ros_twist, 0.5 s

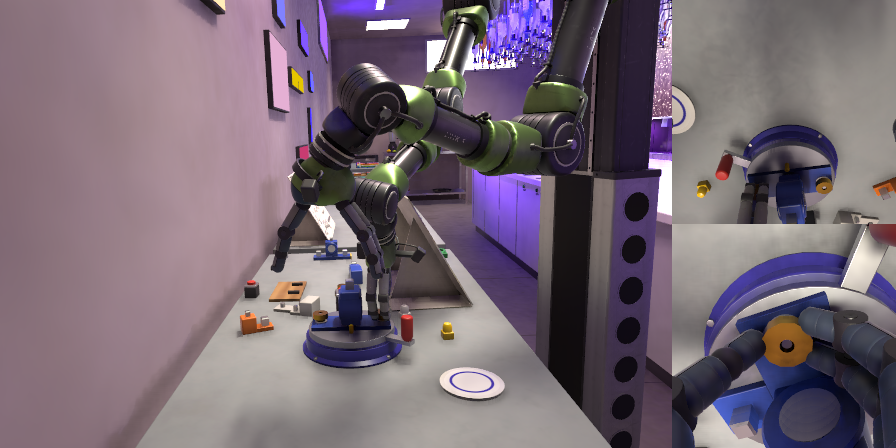R 448 108 74, 0 0 -100, 50 87 0, 19, tips 0 -19 145, 12 17 146, -12 19 147. L 600 320 233, 0 0 -100, 86 -50 0, 126, tips 0 75 145, 12 -74 147, -12 -74 147. Base. Camera 743 989 415, -23 -96 -18, -97 24 -4

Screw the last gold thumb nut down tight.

right_twist: {linear: {x: 0.000, y: 0.000, z: 0.000}, angular: {x: 0.00, y: 0.00, z: 0.00}}
right_gripper: {position: 0.031}
right_thumb: {thumb_x: 0.000, thumb_y: -0.032, thumb_z: 0.007}
right_index: {index_x: 0.000, index_y: 0.026, index_z: 0.005}
right_middle: {middle_x: 0.000, middle_y: 0.030, middle_z: 0.007}
left_twist: {linear: {x: 0.000, y: 0.000, z: 0.000}, angular: {x: 0.00, y: 0.00, z: 0.00}}
left_gripper: {position: 0.126}
left_thumb: {thumb_x: 0.000, thumb_y: 0.000, thumb_z: 0.000}
left_index: {index_x: 0.000, index_y: 0.000, index_z: 0.000}
left_middle: {middle_x: 0.000, middle_y: 0.000, middle_z: 0.000}
cmd_vel: {linear: {x: 0.000, y: 0.000}, angular: {z: 0.000}}
